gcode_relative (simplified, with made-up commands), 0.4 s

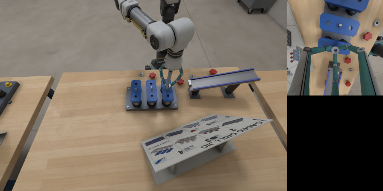R 695 -277 133, 0 0 -100, -84 54 0, 25, tips 0 -18 199, 17 10 199, -17 10 199. Base. Camera 1067 -494 679, -53 12 -84, 26 96 -3

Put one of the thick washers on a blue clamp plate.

G91 G1 X1.5 Y-0.7 Z-5.2 A0.0 B0.0 C0.0 S9.8
